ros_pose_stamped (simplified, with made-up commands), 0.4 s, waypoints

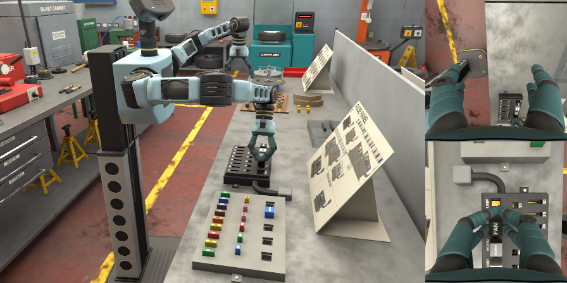R 472 -181 945, -5 -42 -90, -99 10 0, 0, tips 19 -3 130, 19 6 132, -19 16 131, -19 -18 131. L 381 310 1129, 0 0 -100, 99 -11 0, 112, tips 19 66 131, 19 -66 131, -19 -66 131, -19 66 131. Base. Camera 396 -1248 1473, -8 91 -40, 100 8 -1
right_pose: {position: {x: 0.4723, y: -0.1812, z: 0.9448}, orientation: {x: 0.653, y: -0.725, z: 0.145, w: 0.163}}
right_gripper: {position: 0.0000}
right_thumb: {thumb_x: 0.0186, thumb_y: -0.0029, thumb_z: 0.1297}
right_index: {index_x: 0.0186, index_y: 0.0060, index_z: 0.1317}
right_middle: {middle_x: -0.0186, middle_y: 0.0164, middle_z: 0.1305}
right_ring: {ring_x: -0.0186, ring_y: -0.0177, ring_z: 0.1307}
left_pose: {position: {x: 0.3812, y: 0.3097, z: 1.1285}, orientation: {x: -0.745, y: -0.667, z: 0.001, w: 0.002}}
left_gripper: {position: 0.1117}
left_thumb: {thumb_x: 0.0186, thumb_y: 0.0661, thumb_z: 0.1310}
left_index: {index_x: 0.0186, index_y: -0.0661, index_z: 0.1310}
left_middle: {middle_x: -0.0186, middle_y: -0.0661, middle_z: 0.1310}
left_ring: {ring_x: -0.0186, ring_y: 0.0661, ring_z: 0.1310}
base: {forward: 0.0000, left: 0.0000, turn_left: 0.000}

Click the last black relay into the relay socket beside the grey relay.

right_pose: {position: {x: 0.4717, y: -0.1806, z: 0.9299}, orientation: {x: 0.654, y: -0.725, z: 0.144, w: 0.163}}
right_thumb: {thumb_x: 0.0186, thumb_y: 0.0231, thumb_z: 0.1117}
right_index: {index_x: 0.0186, index_y: -0.0347, index_z: 0.0968}
right_middle: {middle_x: -0.0186, middle_y: -0.0228, middle_z: 0.1030}
right_ring: {ring_x: -0.0186, ring_y: 0.0225, ring_z: 0.1032}
left_pose: {position: {x: 0.3812, y: 0.3098, z: 1.1285}, orientation: {x: -0.745, y: -0.667, z: 0.001, w: 0.002}}
base: {forward: 0.0000, left: 0.0001, turn_left: 0.000}
